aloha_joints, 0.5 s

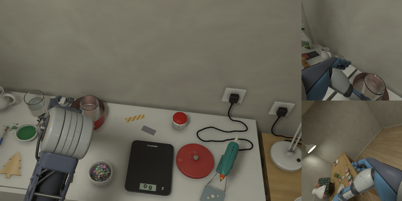R joints 10 -13 19 145 -20 -33 123, 613 0 396, 59 81 -1, 76 -56 -32, 81, tips 13 -10 103, 18 89 104, 3 90 105, -11 90 102. L joints 57 36 -46 125 -17 -31 106, 160 694 170, 42 65 -63, 87 -49 6, 81, tips 12 15 100, 18 -93 103, 3 -95 103, -11 -95 99. Torso joints 530. Camera 497 -26 1125, -3 63 -77, 99 11 5
[1.003, 0.624, -0.797, 2.187, -0.303, -0.536, 1.845, 1.00, 0.012, 0.015, 0.100, 0.018, -0.093, 0.103, 0.003, -0.095, 0.103, -0.011, -0.095, 0.099, 0.181, -0.220, 0.334, 2.524, -0.342, -0.581, 2.152, 1.00, 0.013, -0.010, 0.103, 0.018, 0.089, 0.104, 0.003, 0.090, 0.105, -0.011, 0.090, 0.102, 0.530]

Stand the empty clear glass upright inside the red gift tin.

[1.008, 0.552, -0.812, 2.218, -0.342, -0.512, 1.826, 1.00, 0.012, 0.016, 0.100, 0.018, -0.097, 0.100, 0.003, -0.095, 0.103, -0.011, -0.095, 0.099, 0.180, -0.220, 0.334, 2.524, -0.344, -0.580, 2.153, 1.00, 0.013, -0.010, 0.103, 0.018, 0.089, 0.104, 0.003, 0.090, 0.105, -0.011, 0.090, 0.102, 0.530]
